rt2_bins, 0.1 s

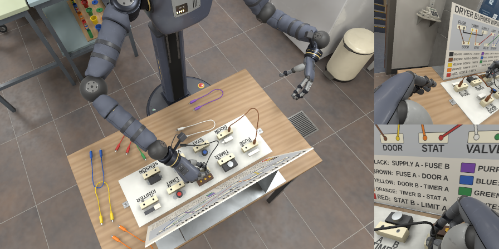R 643 -238 48, 4 64 -76, 100 -4 2, 0, tips 16 37 124, 16 57 126, 6 45 63, -10 43 56, -22 42 51. L 538 236 140, -15 -79 -59, -96 25 -9, 96, tips 15 12 123, 21 -106 124, 4 -106 125, -13 -107 122, -28 -104 102. Camera 941 -442 1131, -42 20 -89, 51 86 -4

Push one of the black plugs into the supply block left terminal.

0 128 128 128 128 128 128 255 128 128 128 128 128 128 128 128 128 128 128 128 128 128 128 128 128 128 128 128 128 0 128 128 128 128 128 128 128 128 128 128 128 128 128 128 128
